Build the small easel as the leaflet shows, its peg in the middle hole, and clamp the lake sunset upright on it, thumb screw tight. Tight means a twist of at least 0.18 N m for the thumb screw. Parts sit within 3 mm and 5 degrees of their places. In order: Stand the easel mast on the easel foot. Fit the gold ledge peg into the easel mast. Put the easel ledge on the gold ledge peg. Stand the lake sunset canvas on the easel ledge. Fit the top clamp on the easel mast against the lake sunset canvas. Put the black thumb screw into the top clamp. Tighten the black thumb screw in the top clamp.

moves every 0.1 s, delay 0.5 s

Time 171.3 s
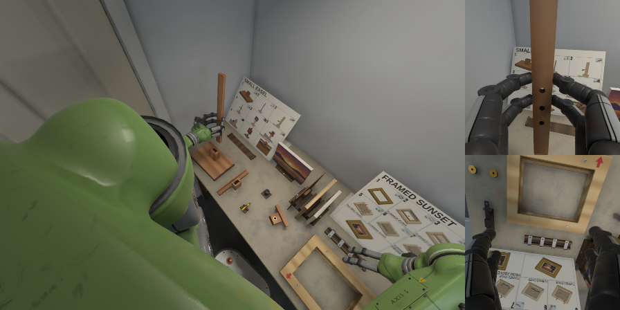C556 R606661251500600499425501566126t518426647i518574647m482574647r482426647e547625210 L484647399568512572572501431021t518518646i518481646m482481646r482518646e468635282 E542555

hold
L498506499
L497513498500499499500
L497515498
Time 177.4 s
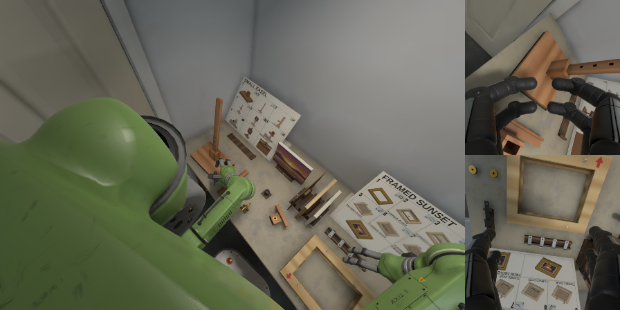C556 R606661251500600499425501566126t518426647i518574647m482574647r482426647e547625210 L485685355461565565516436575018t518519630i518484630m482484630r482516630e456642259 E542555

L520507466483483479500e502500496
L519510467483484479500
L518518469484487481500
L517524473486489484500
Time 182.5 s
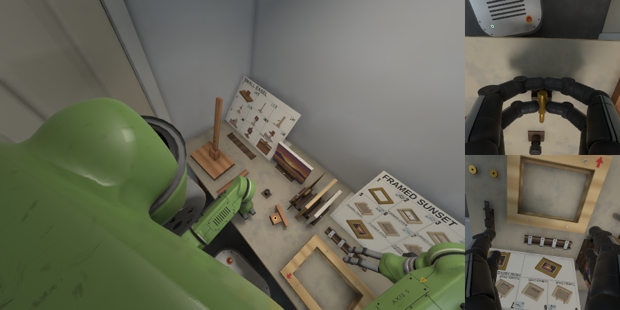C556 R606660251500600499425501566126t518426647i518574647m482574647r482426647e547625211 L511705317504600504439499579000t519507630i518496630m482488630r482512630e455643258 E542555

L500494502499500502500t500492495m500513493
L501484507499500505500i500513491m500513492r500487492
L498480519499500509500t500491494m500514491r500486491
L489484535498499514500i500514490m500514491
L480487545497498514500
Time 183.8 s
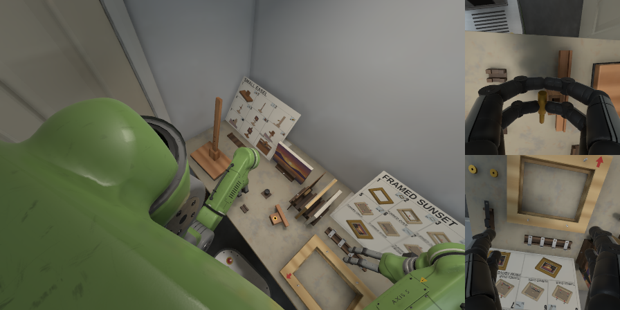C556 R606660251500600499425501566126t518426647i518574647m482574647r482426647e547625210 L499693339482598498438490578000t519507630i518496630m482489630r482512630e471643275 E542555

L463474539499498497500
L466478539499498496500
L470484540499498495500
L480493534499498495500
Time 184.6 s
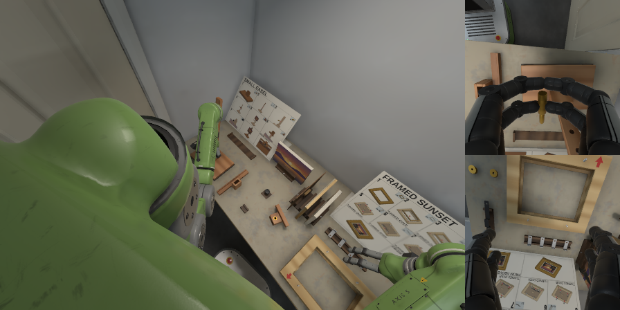C556 R606660251500600499425501566126t518426647i518574647m482574647r482426647e547625210 L469674372486599493434496575000t519507630i518496630m482489630r482512630e472632302 E542555

L502501499
Le500488495
Le501487495
hold
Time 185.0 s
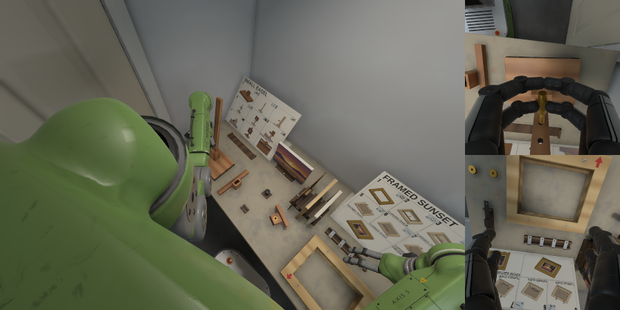C556 R606660251500600499425501566126t518426647i518574647m482574647r482426647e547625210 L465674383491599490432501573000t519507630i518496630m482489630r482512630e471629313 E542555

hold
hold
L501498497
hold
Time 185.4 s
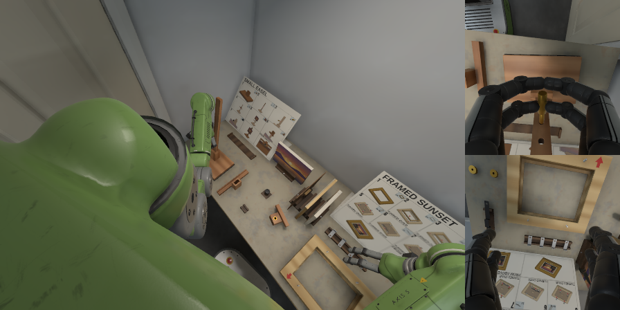C556 R606660251500600499425501566126t518426647i518574647m482574647r482426647e547625210 L465675384491599491432500574000t519507630i518496630m482489630r482512630e471630314 E542555

hold
hold
L500501500
L501502501
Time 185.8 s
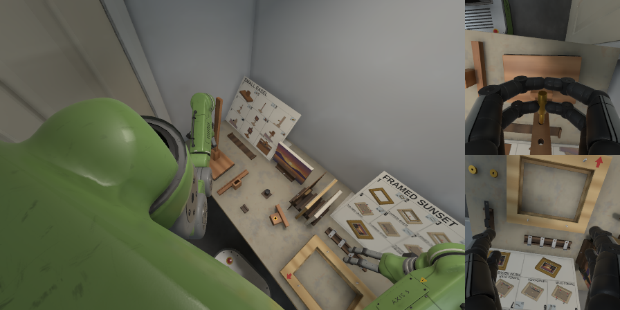C556 R606660251500600499425501566126t518426647i518574647m482574647r482426647e547625210 L466675384491599491432500574000t519507630i518496630m482489630r482512630e471630314 E542555

L502502502
L502501502
hold
hold
hold
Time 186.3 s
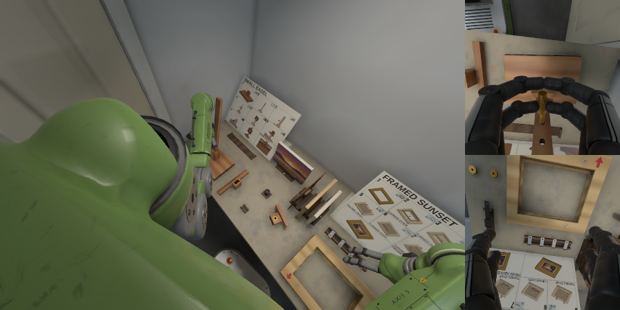C556 R606660251500600499425501566126t518426647i518574647m482574647r482426647e547625210 L466675384491599491432500574000t519507630i518496630m482489630r482512630e471630313 E542555

hold
L500500499500501499500
L501501499
L501501500
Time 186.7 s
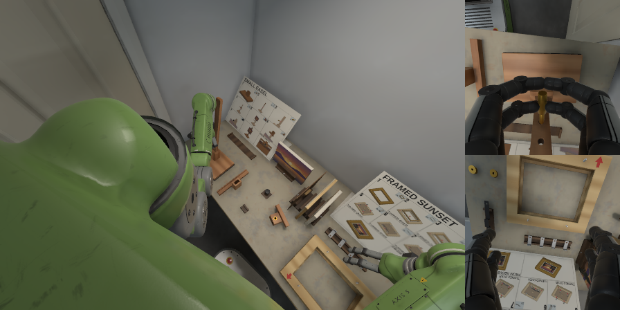C556 R606660251500600499425501566126t518426647i518574647m482574647r482426647e547625210 L466676385491599491432500574000t519507630i518496630m482489630r482512630e471630314 E542555

L502501500
L502501500
L501500500
L501499501
L502499501
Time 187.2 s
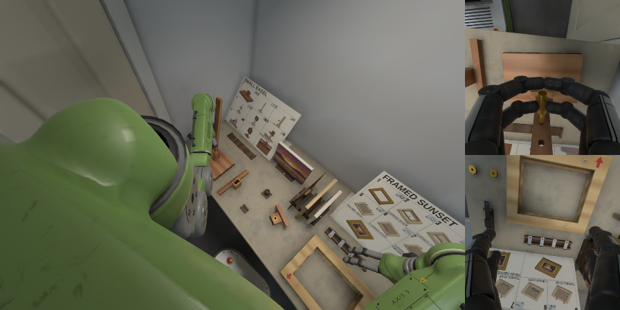C556 R606660251500600499425501566126t518426647i518574647m482574647r482426647e547625210 L467677385491599491433501574000t519507630i518496630m482489630r482512630e471630314 E542555

L503499501
L503499502
L503499503501500499500
L504499503502500498500
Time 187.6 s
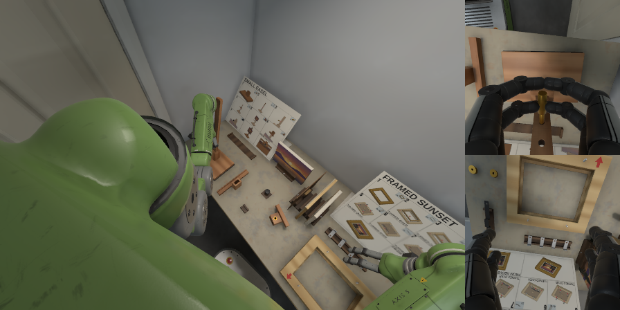C556 R606660251500600499425501566126t518426647i518574647m482574647r482426647e547625210 L467678385491599491433501574000t519507630i518496630m482489630r482512630e471630315 E542555

L504499503503500497500
L504499503503500497500
L504500503503500497500
L504500502503500497500
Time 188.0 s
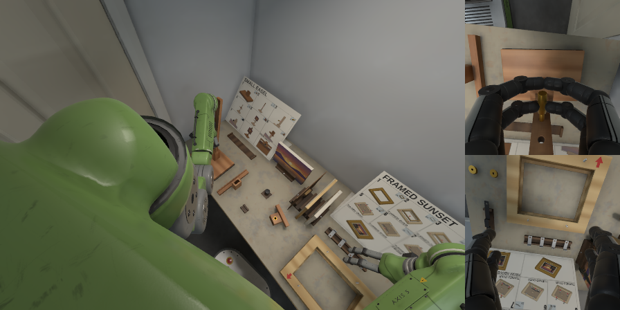C556 R606660251500600499425501566126t518426647i518574647m482574647r482426647e547625210 L468678387491599491433501574000t519507630i518496630m482489630r482512630e472630316 E542555

hold
hold
hold
Li500513491m500514492r500486492
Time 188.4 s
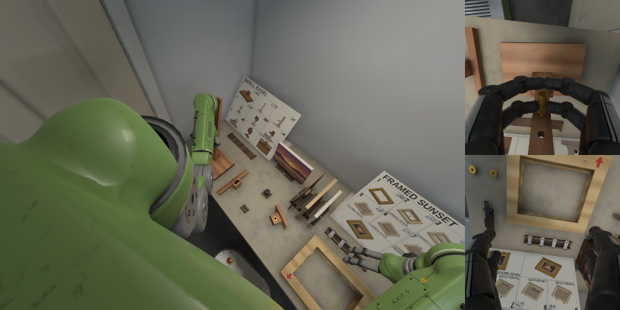C556 R606660251500600499425501566126t518426647i518574647m482574647r482426647e547625210 L470678388495600494433501574000t519507630i518496630m482489630r482512630e472631316 E542555

Lt500499503i500506501m500507501r500493501
Lt500518514i500482516m500485515r500515515
L501499499t500545520i500449520m500455519r500545519
Lt500555513i500440514m500444513r500556513
Lt500545502i500452501m500456502r500544502
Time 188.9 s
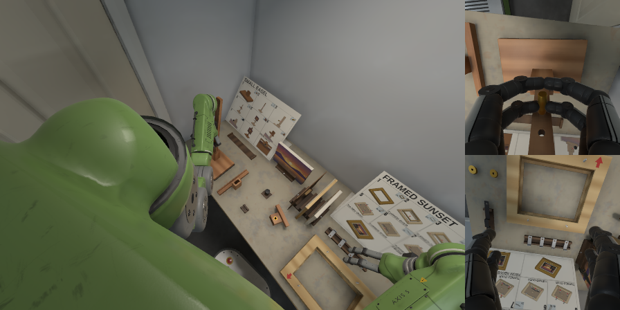C556 R606660251500600499425501566126t518426647i518574647m482574647r482426647e547625210 L471679389497600496433501574000t519507630i518496630m482489630r482512630e472631315 E542555

Lt500523497i500473495r500522497
Lt500512497i500486496m500488497r500511497
hold
Lm500496499r500504499
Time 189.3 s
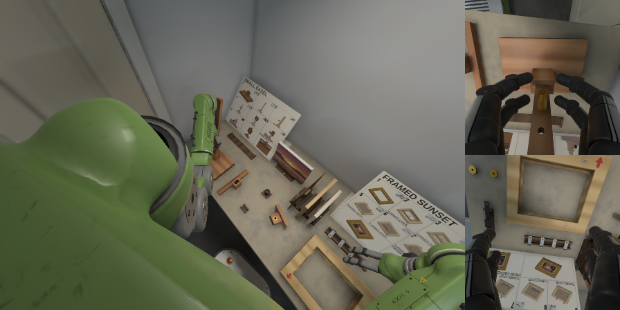C556 R606660251500600499425501566126t518426647i518574647m482574647r482426647e547625210 L471678389497600497433501574055t519537649i518466650m482462649r482538649e471631316 E542555

L500499499t500502500
L500497499t500495500i500503500m500503500r500497500
L500488500t500486500i500508500m500508500r500490500
L499477499t500488500i500512500m500512500r500488500
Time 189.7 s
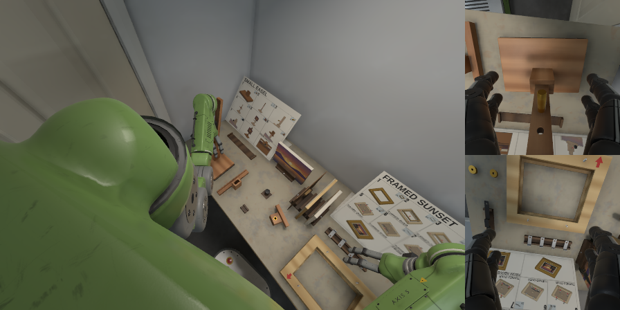C556 R606660251500600499425501566126t518426647i518574647m482574647r482426647e547625210 L471678389497600496433501574126t519572647i518428647m482428647r482571647e471631315 E542555

L498469497t500491500i500511500m500511500r500489500
L497469492501502499500t500494500i500511500m500511500r500488500
L490482475505511496500i500511500m500511500r500488500
L483499458507520493500t500495500i500511500m500511500r500488500
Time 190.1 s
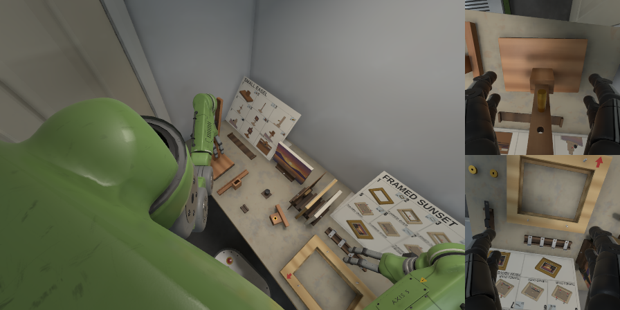C556 R606660251500600499425501566126t518426647i518574647m482574647r482426647e547625210 L471678389497600496433501574126t519571647i518429647m482428647r482572647e471631316 E542555

L486513451506525491500t500495500i500511500m500511500r500488500
L495519454504527491500t500493500i500511500m500511500r500488500
L505522461501528491500t500492500i500511500m500511500r500495500
L512521469499528490500t500491500i500505500m500504500r500495500
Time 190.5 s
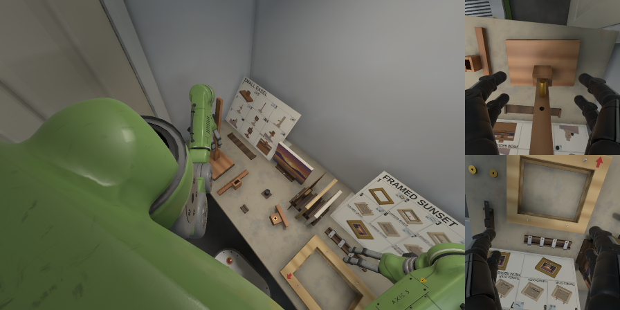C556 R606660251500600499425501566126t518426647i518574647m482574647r482426647e547625210 L470666387499600499435500576098t519557647i518443647m482442647r482556647e471627315 E542555

L518519477498528490500t500491500i500504500m500504500r500497500
L522516483497528490500t500496500i500501500m500501500r500499500
L525513487497527489500t500495499i500513498m500514498r500487498
L527511490496527488500t500498500i500501500m500502500r500499500
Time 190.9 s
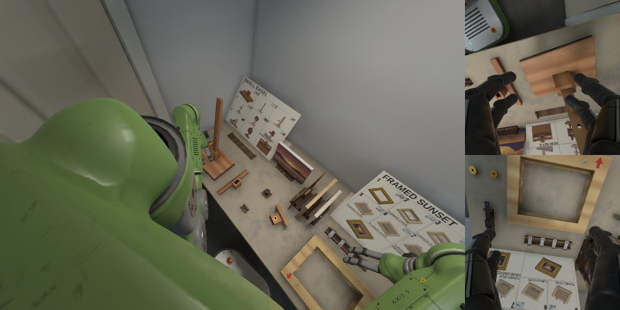C556 R606660251500600499425501566126t518426647i518574647m482574647r482426647e547625211 L467671369512599505467499594078t519550647i518456647m482456647r482542647e468635296 E542555

L528509493496527488500t500495499i500505499m500505499r500494499
L529507495495526488500t500498501i500495501m500495501r500505501
L528507496495526487500t500499500
L528508498495526487500
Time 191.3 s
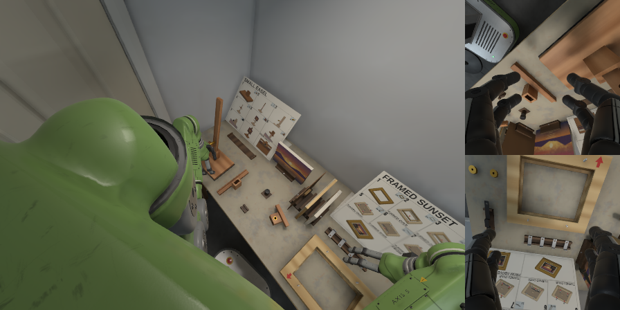C556 R606660251500600499425501566126t518426647i518574647m482574647r482426647e547625210 L475679359526596494508504600064t519542647i518461647m482461647r482539647e469636288 E542555

L527509498495524487500i500498500m500498500
L525509496496521488500
L519510494497515492500e506493515
L513511494499508496500e504497507
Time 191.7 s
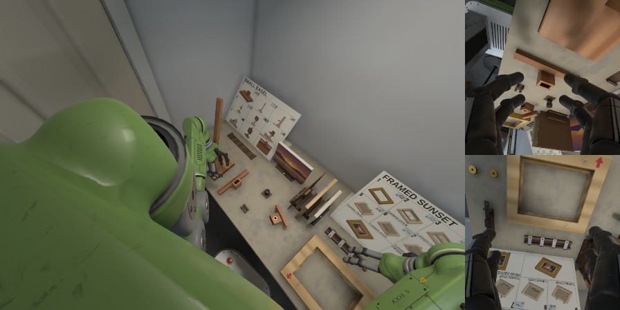C556 R606660251500600499425501566126t518426647i518574647m482574647r482426647e547625210 L488683356537589475547506588057t519537647i518465647m482465647r482535646e469633294 E542555

L507507495500503498500
hold
hold
hold
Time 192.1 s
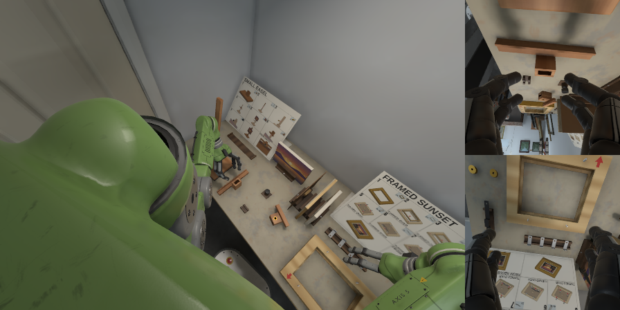C556 R606660251500600499425501566126t518426647i518574647m482574647r482426647e547625210 L499687354540580455574501567060t519538646i518462647m482462647r482538647e471629304 E542555

hold
hold
hold
hold
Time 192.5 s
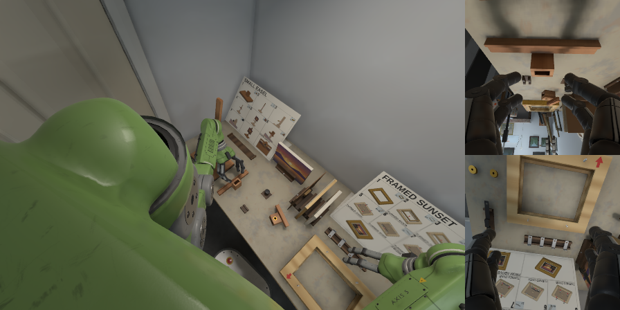C556 R606661251500600499425501566126t518426647i518574647m482574647r482426647e547625210 L502690353540578452577500563060t519538646i518462647m482462647r482538647e472629307 E542555

L499499499
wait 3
L503507495
L507515490
L509518487
L508516488
L506514489
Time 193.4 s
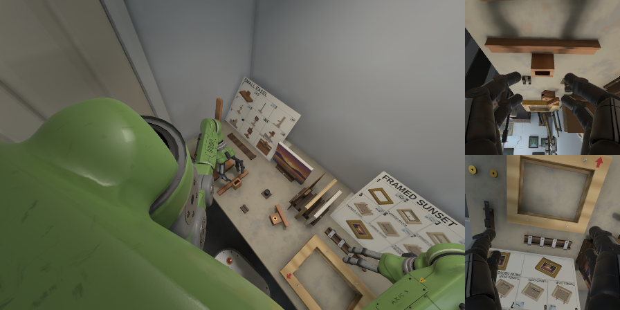C556 R606661251500600499425501566126t518426647i518574647m482574647r482426647e547625210 L502690353540579452577500564060t519538646i518462647m482462647r482538647e472629306 E542555

L505511491
L504508494
L503505496
L501502498
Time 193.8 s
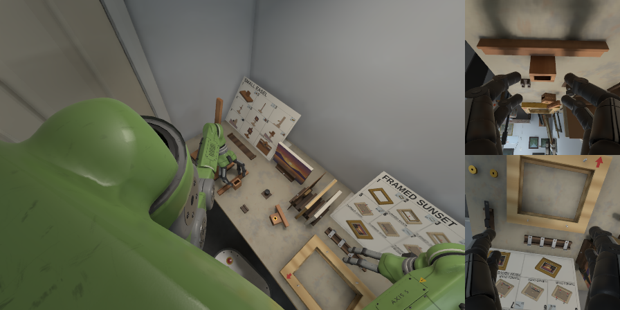C556 R606661251500600499425501566126t518426647i518574647m482574647r482426647e547625210 L504695350540578452577500563060t519538646i518462647m482462647r482538647e473632304 E542555

hold
hold
Lt500497500i500503500m500503500r500497500
Lt500492500i500509500m500508500r500491500
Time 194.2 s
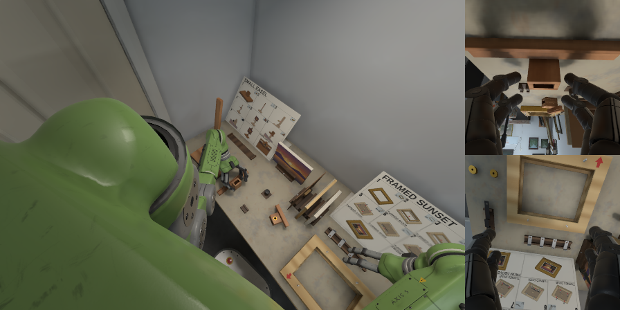C556 R606661251500600499425501566126t518426647i518574647m482574647r482426647e547625210 L507700346540578452577500564060t519538646i518462647m482462647r482538647e473634301 E542555

Lt500488500i500512500m500512500r500488500
Lt500497500i500505499m500505499r500495499
Lt500488497i500518495m500518495r500482495
Lt500479493i500530489m500530489r500470489
Lt500473490i500536485m500535485r500465485
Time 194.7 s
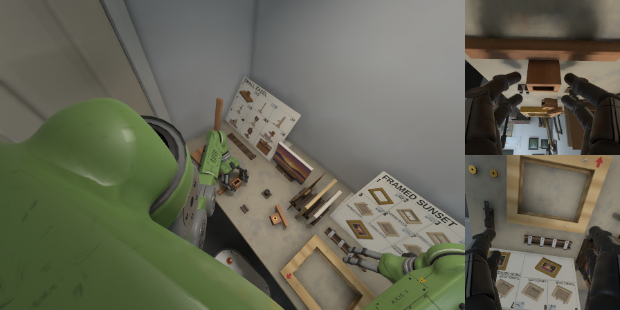C556 R606661251500600499425501566126t518426647i518574647m482574647r482426647e547625210 L507701346540579452577500564059t519537646i518462647m482462647r482537647e473635301 E542555

Lt500472489i500537483m500526488r500475488
Lt500469488i500541481m500517492r500483492
L500495499
L499490499
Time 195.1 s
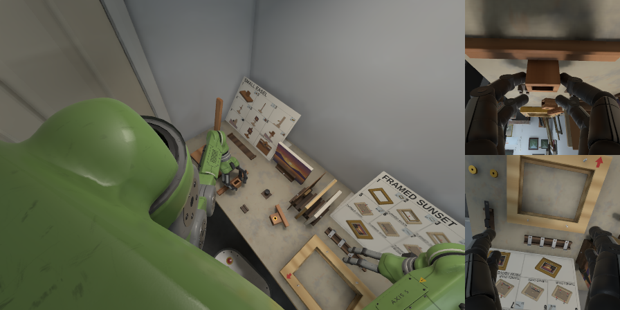C556 R606661251500600499425501566126t518426647i518574647m482574647r482426647e547625210 L507701346540579452577500564040t519528646i518473646m482473646r482526646e473635301 E542555

L499485499t500471488i500542480m500517491
L500484499
L500484499
L500485499
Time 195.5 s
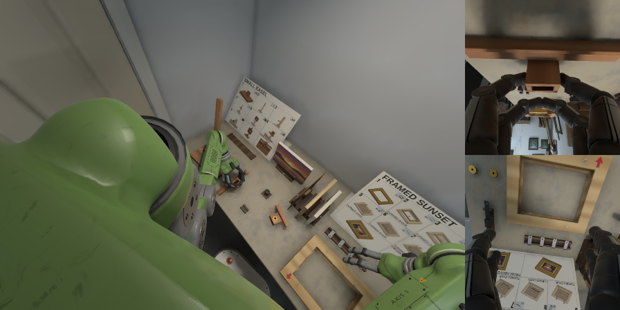C556 R606661251500600499425501566126t518426647i518574647m482574647r482426647e547625210 L507701346540579452577499564036t519526646i518474646m482495639r482505639e473635301 E542555

L499491499
hold
hold
hold
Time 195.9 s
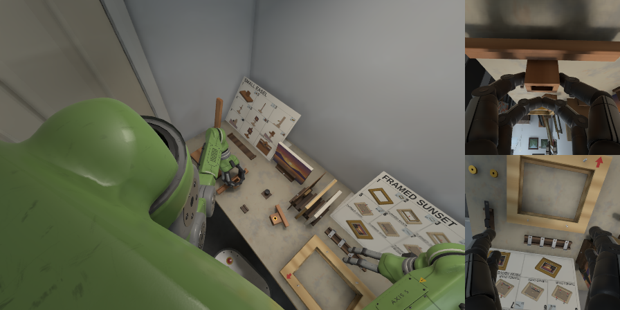C556 R606661251500600499425501566126t518426647i518574647m482574647r482426647e547625210 L507696346540579453577499564036t519525646i518473646m482495640r482505640e473634300 E542555

L502487500501499501500
L505474501503496501500
L511463501507490502500
L516456501510484502500
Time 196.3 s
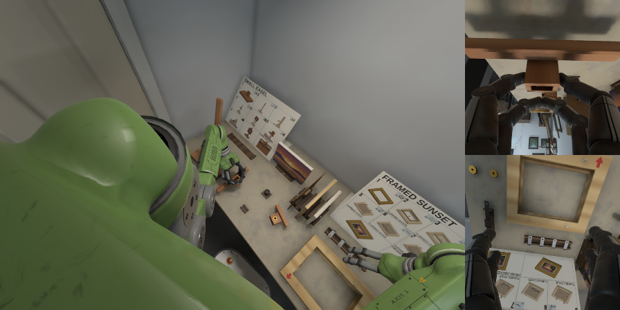C556 R606661251500600499425501566126t518426647i518574647m482574647r482426647e547625210 L507692346540579453577499564036t519525646i518473646m482495640r482505640e473632300 E542555

L520452504512479502500
L521452508513476502500
L520452512512476500500
L518451516510477499500
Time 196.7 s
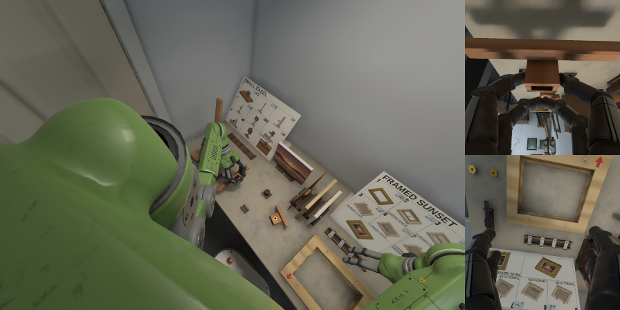C556 R606661251500600499425501566126t518426647i518574647m482574647r482426647e547625210 L508687346540580455575499566036t519525646i518473646m482495640r482505640e473631298 E542555

L516452519508477498500
L513452521507478498500
L508454523506479497500
L503454525505480497500
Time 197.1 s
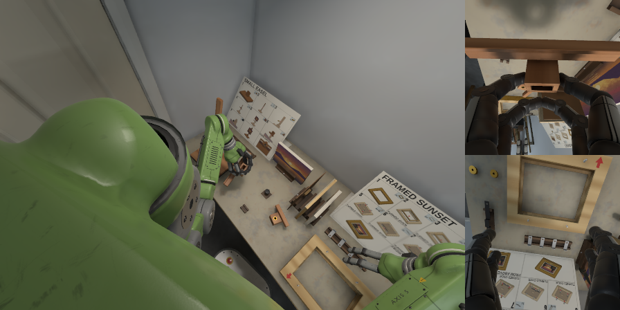C556 R606661251500600499425501566126t518426647i518574647m482574647r482426647e547625211 L516668350546587483554488583036t519525646i518473646m482495640r482505640e473634288 E542555

L497455528503481496500
L493455530501482496500
L488457531500482497500
L484458532499482497500
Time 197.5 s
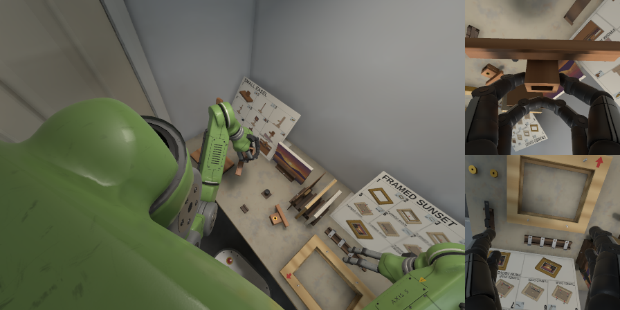C556 R606661251500600499425501566126t518426647i518574647m482574647r482426647e547625210 L523648359548587510523476594036t519525646i518473646m482495640r482505640e475634289 E542555

L480461533498483496500
L477463534497483496500
L474465533495483497500
L472467532493482498500
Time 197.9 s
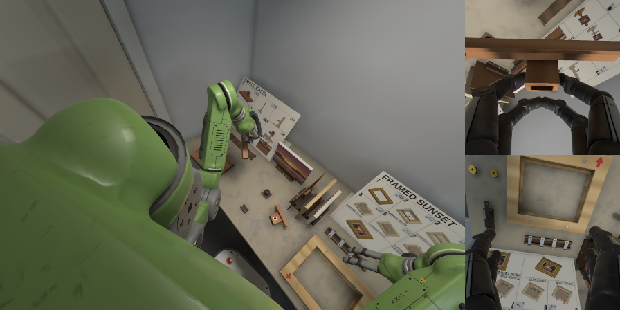C556 R606661251500600499425501566126t518426647i518574647m482574647r482426647e547625210 L522629371547584528495471596036t519525646i518473646m482495640r482505640e477629300 E542555

L469470532491481498500
L465474532489481498500
L463484529488482499500
L465495524488484500500
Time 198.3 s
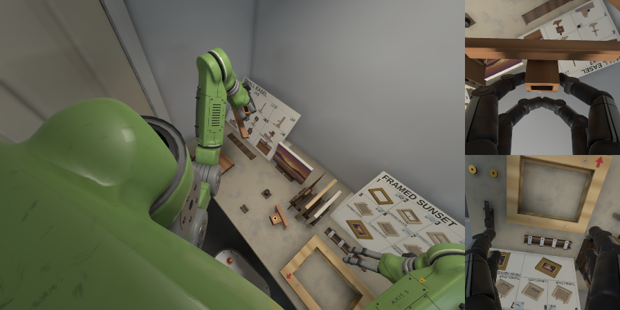C556 R606661251500600499425501566126t518426647i518574647m482574647r482426647e547625210 L514612386543582536469476592036t519525646i518473646m482495640r482505640e478618313 E542555

L477505514492490501500
L489510504
L497510498500499500500
L499507496
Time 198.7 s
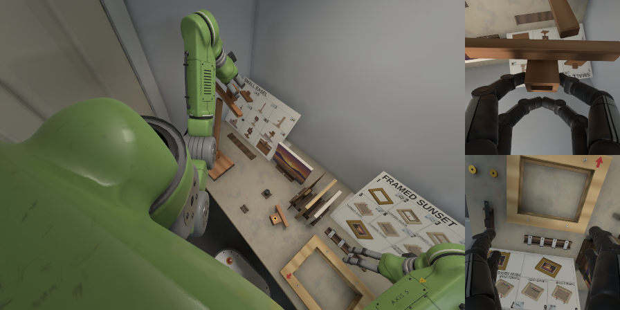C556 R606661251500600499425501566126t518426647i518574647m482574647r482426647e547625210 L501600401536586535445490583036t519525646i518473646m482495640r482505640e474602326 E542555

hold
L500500497501500501500
hold
L500499499500500500500
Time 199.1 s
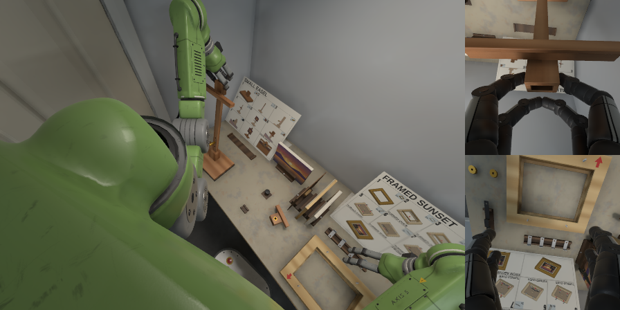C556 R606661251500600499425501566126t518426647i518574647m482574647r482426647e547625210 L491601408531591529433500574036t519525646i518473646m482495640r482505640e471594330 E542555

hold
hold
hold
hold
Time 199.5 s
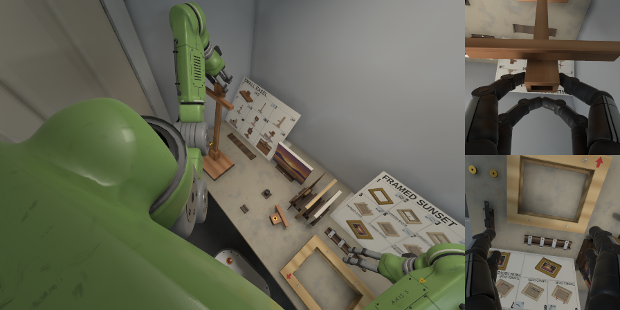C556 R606661251500600499425501566126t518426647i518574647m482574647r482426647e547625210 L490603408531590530433499574036t519525646i518473646m482495640r482505640e471597330 E542555

L501498497
L501498496
hold
hold
hold
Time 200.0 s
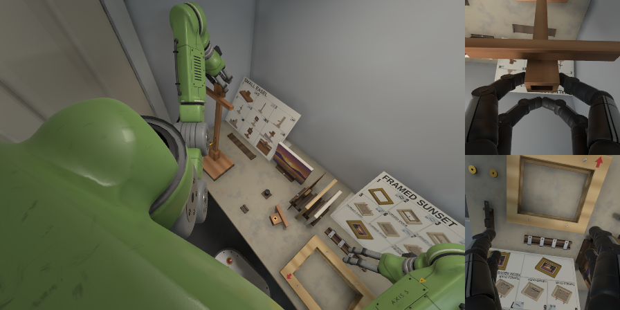C556 R606661251500600499425501566126t518426647i518574647m482574647r482426647e547625210 L490603408531590530433499574036t519525646i518473646m482495640r482505640e471596330 E542555

L500502498499500501500
L501506498
L501507498499500501500
L500506498e501501498
L499505497e500500497
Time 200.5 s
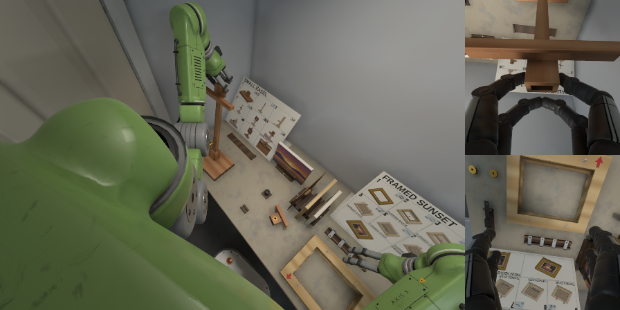C556 R606661251500600499425501566126t518426647i518574647m482574647r482426647e547625210 L491603407531590530433499574036t519525646i518473646m482495640r482505640e471596330 E542555

L499505497e500502497
L499505497500500500500e500503497
L500505498e500502498
Le500501499
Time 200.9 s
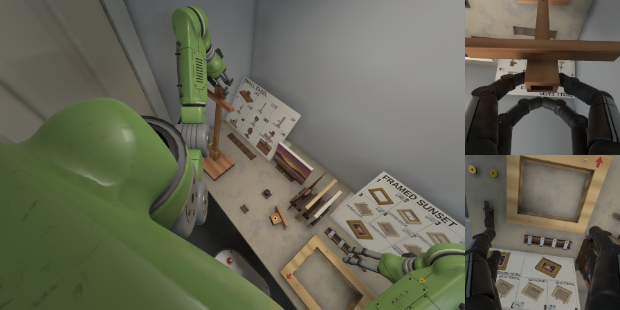C556 R606661251500600499425501566126t518426647i518574647m482574647r482426647e547625210 L491606407530591528433499574036t519525646i518473646m482495640r482505640e471597329 E542555

hold
L500499498
hold
L500501498
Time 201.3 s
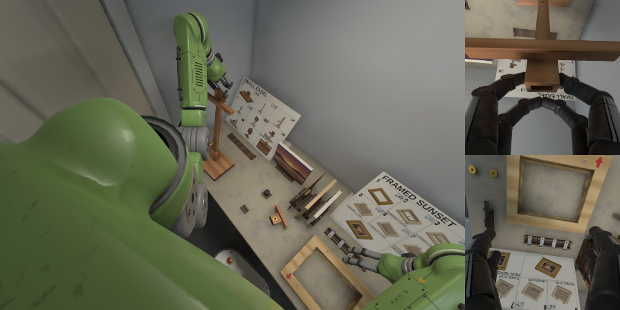C556 R606661251500600499425501566126t518426647i518574647m482574647r482426647e547625210 L491609407530591528433499574036t519525646i518473646m482495640r482505640e471599328 E542555

L498511496
L496522495
L495529494
L495533494
L494535494500500499500
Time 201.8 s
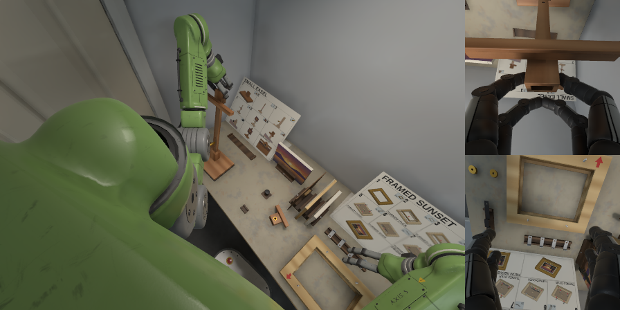C556 R606661251500600499425501566126t518426647i518574647m482574647r482426647e547625210 L491610407530591528433499574036t519525646i518473646m482495640r482505640e471599327 E542555

L493536494
L494536494
L495535493501500500500
L496534493
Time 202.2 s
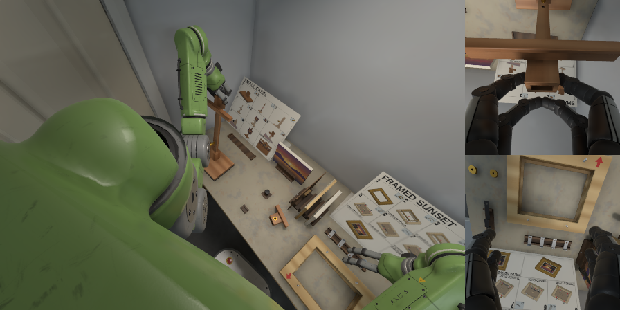C556 R606661251500600499425501566126t518426647i518574647m482574647r482426647e547625210 L489618405530591528433499574036t519525646i518473646m482495640r482505640e470606325 E542555

L495534493
L495534493
L494535493
L494533493501500499500
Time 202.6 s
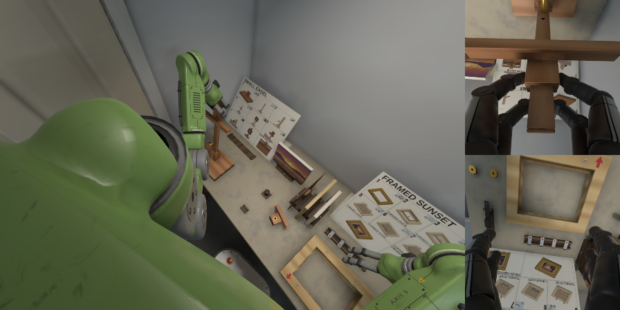C556 R606661251500600499425501566126t518426647i518574647m482574647r482426647e547625210 L487634404531591528433500574036t519525646i518473646m482495640r482505640e469616320 E542555

L494529493
L496520495
L498512496
L499508497
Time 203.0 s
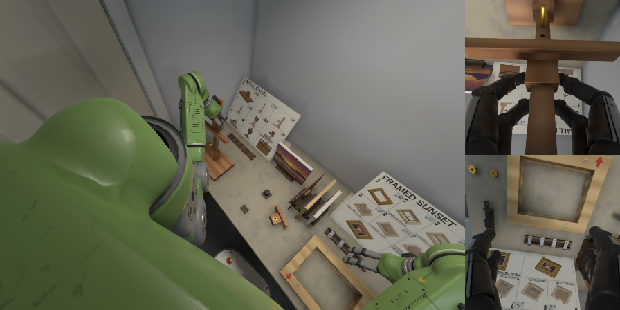C556 R606661251500600499425501566126t518426647i518574647m482574647r482426647e547625210 L485649401531591528433500574036t519525646i518473646m482495640r482505640e469624313 E542555

L499507498
L499507498
L499506498
L499504498
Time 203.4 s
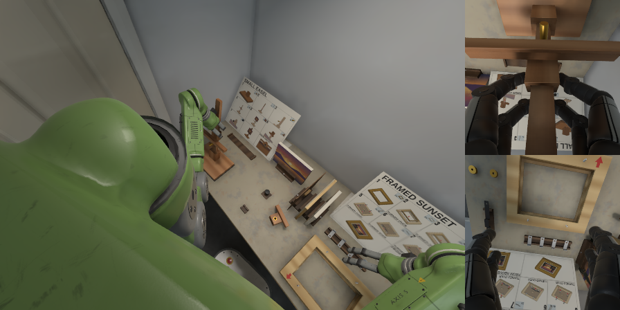C556 R606661251500600499425501566126t518426647i518574647m482574647r482426647e547625210 L483661399532590529433500574036t519525646i518473646m482495640r482505640e468630308 E542555

hold
hold
hold
Lt500485496i500523493m500509496r500491496
